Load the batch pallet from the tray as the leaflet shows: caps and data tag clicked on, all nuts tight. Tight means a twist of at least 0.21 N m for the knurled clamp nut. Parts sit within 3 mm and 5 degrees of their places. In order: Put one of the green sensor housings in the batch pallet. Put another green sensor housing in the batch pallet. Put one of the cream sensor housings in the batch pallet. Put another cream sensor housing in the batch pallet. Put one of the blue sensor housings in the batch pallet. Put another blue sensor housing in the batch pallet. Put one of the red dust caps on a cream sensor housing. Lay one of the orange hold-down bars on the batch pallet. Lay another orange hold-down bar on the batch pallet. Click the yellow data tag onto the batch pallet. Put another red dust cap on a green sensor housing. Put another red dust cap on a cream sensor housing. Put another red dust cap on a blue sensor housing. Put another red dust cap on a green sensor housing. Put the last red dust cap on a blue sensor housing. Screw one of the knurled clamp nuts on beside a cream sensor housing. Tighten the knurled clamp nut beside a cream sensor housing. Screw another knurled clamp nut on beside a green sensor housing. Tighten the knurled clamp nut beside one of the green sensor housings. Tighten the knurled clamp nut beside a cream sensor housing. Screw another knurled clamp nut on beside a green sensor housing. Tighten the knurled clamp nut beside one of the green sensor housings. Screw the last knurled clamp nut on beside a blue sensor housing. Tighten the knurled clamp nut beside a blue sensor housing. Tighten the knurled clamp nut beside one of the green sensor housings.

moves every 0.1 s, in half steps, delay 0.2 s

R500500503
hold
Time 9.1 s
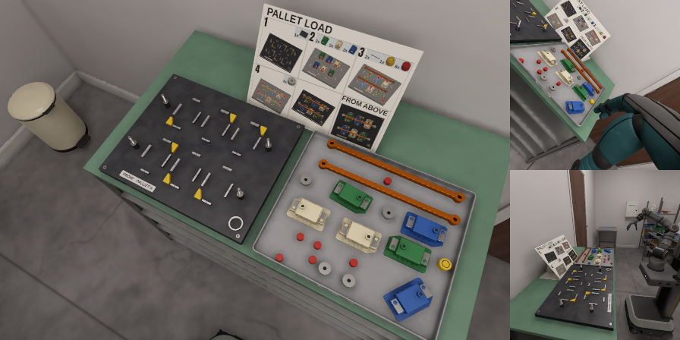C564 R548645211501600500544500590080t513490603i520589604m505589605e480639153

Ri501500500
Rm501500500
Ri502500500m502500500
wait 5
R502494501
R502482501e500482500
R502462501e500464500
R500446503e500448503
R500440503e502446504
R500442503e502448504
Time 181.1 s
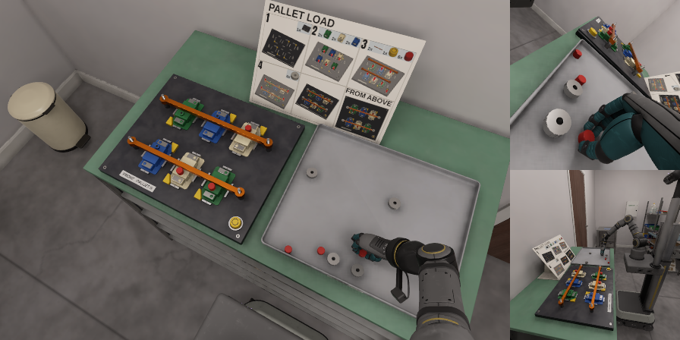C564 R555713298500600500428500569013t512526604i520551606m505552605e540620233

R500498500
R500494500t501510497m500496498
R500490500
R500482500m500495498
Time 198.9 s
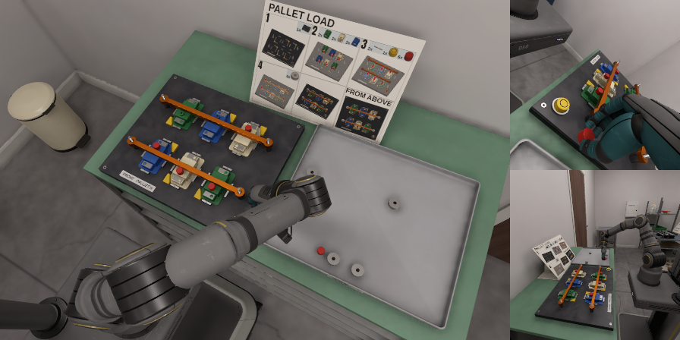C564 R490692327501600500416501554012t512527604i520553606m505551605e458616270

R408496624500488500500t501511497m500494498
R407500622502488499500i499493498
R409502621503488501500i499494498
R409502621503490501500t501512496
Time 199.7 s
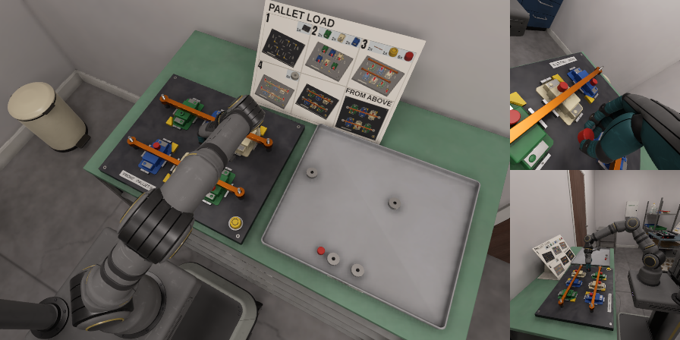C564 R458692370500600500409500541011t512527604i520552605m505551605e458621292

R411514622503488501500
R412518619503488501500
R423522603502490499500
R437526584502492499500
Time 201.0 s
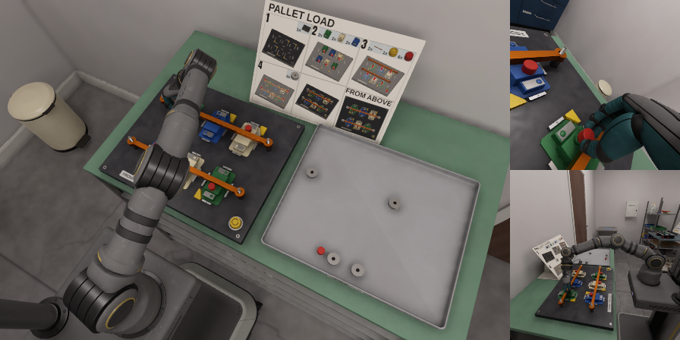C564 R433699403501600500405500531011t512527604i520552605m505551605e448642321

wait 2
Rt502511497
R502498499
R503498498
hold
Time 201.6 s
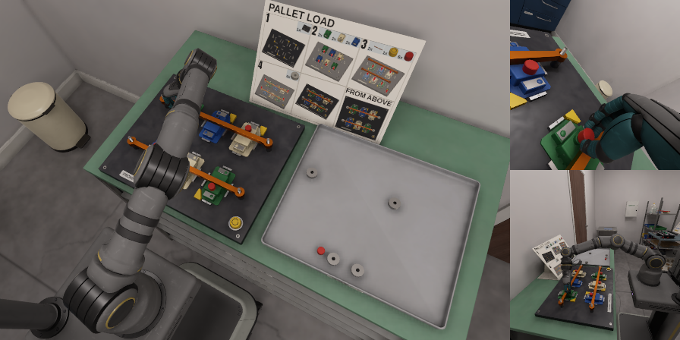C564 R433699403501600500405501530011t512527604i520552605m505551604e448642321

R502498499t502508498i499496499m500497499
hold
hold
Rt501508498
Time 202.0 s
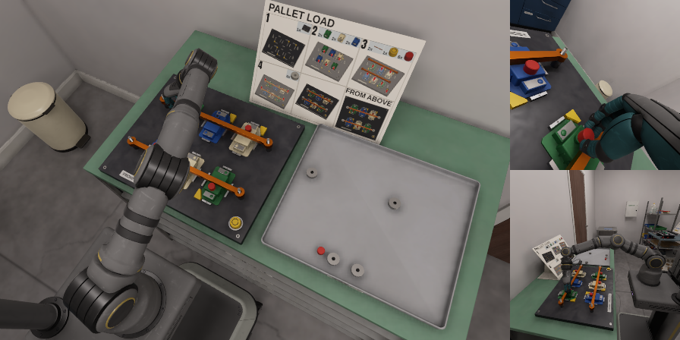C564 R433699403501600500405500530012t513527604i520552605m505551605e448642321

R502500499
R499504498
R499508498
R499512498
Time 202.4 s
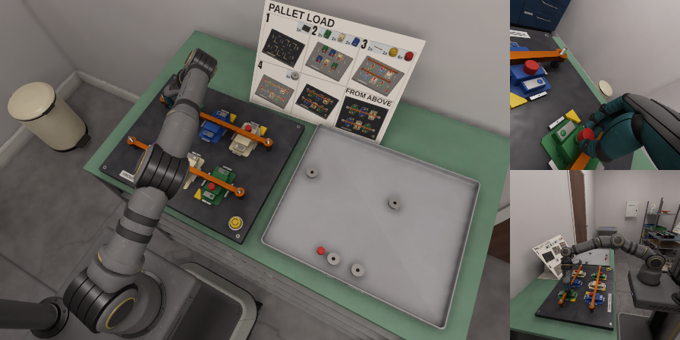C564 R433699403501600500405501530012t513527604i520553605m505551605e448642321

R502514499
R502516499
R502514499
R500512500
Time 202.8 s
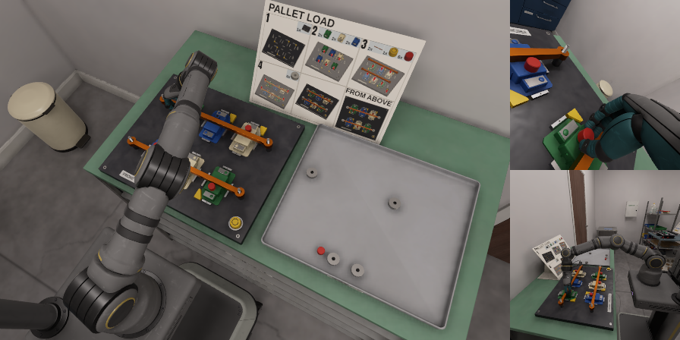C564 R433702403501600500405500530012t513527604i520553605m505551605e449643321

hold
R500500500t500509497i499494498m500496499
R500494500t500511497
R500492500t500512496i499494498m500495498
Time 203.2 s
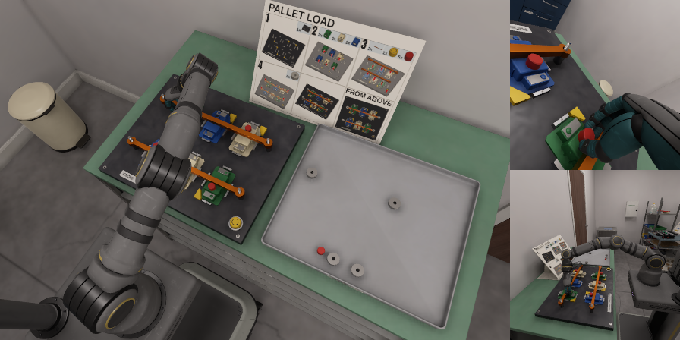C564 R433703403501600500405500530012t513527604i520552605m505550605e449643321

Rt500510497m500496499
Rt500508498i499496499m500497499
hold
R502496499
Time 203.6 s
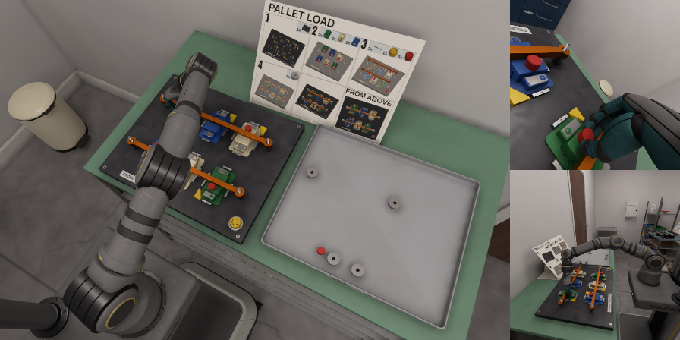C564 R433702403501600500405501530012t512527604i520552605m505551605e449643321

hold
hold
hold
R502500499
R502502499t500506498i500497499m500498499
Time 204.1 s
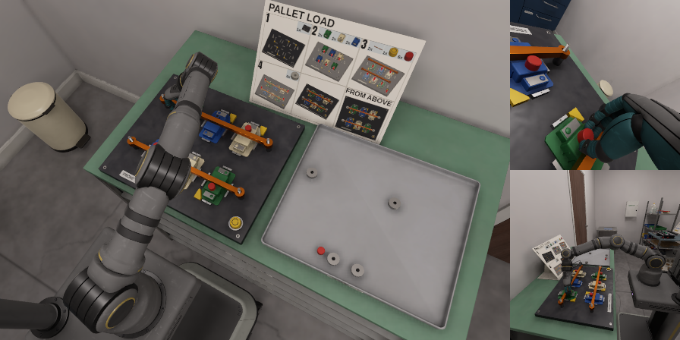C564 R433702403501600500405500530012t512527604i520552605m505551605e449643321

R502504499t500502500i500499500m500499500
R500500500t500499500i500501500m500501500
R499482498t500499500i500501500m500501500
R504464495500502500500t500498500i500502500m500502500
R519456478500508500500t500498500i500503500m500503500
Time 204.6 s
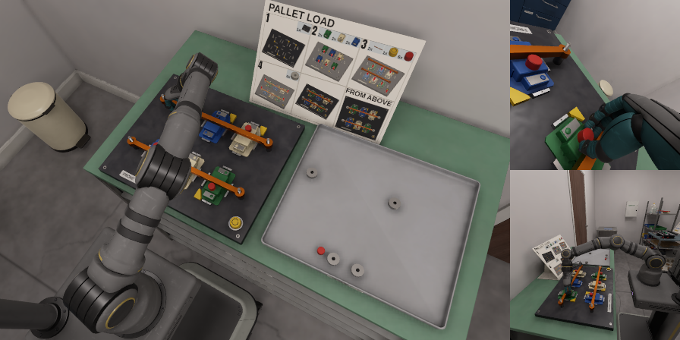C564 R433702403501600500405500530015t512525605i520553606m505552605e449643321

R543462456500518500500t500497500i500503500m500505500
R572472426500528500500
R592482402501536502500
R606492386500538500500t501495500i500504500m500504500
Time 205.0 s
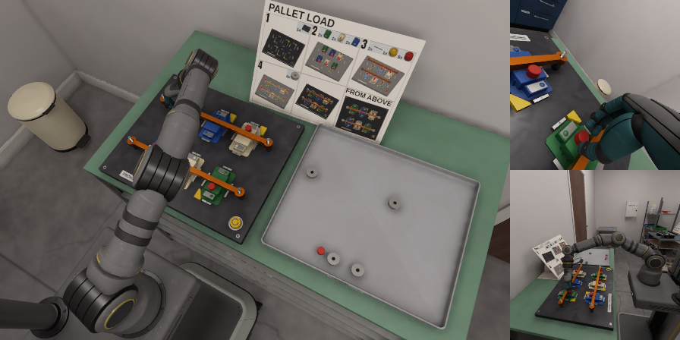C564 R437696399501600500407501536020t512523605i520556605m505556605e452634313

R610498381500540500500m500504500
R610500381498538501500t500497500
R609502384498538501500t500499500
R609504384498538501500
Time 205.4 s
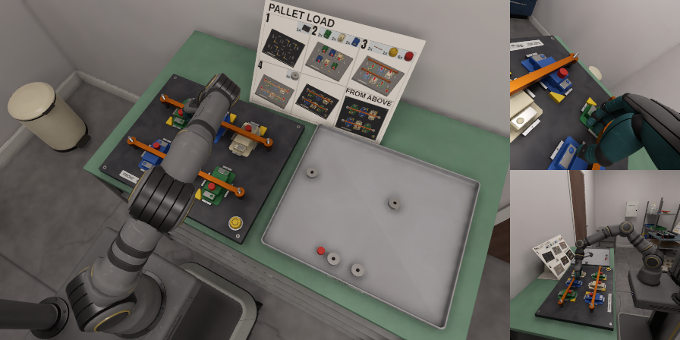C564 R455694380501600501417500556029t513519605i520560605m505560605e457621294

R610506386498538501500
R612508385498538501500
R609510384498538501500
R606510384498538501500e501492438
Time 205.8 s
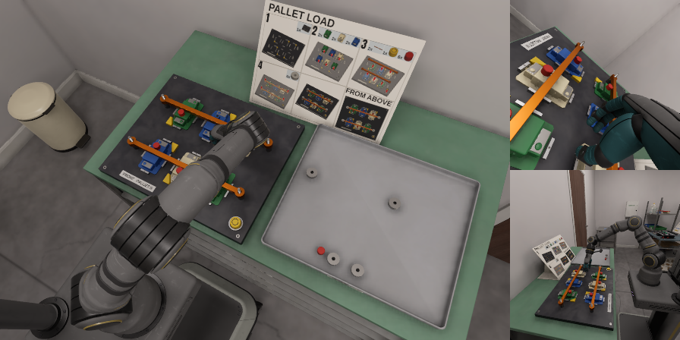C564 R474695360501600501433500574030t513518605i520561606m505561605e457616280

R606508384499538498500
R607508385499538498500
R610510386499538498500
R609512389498540501500
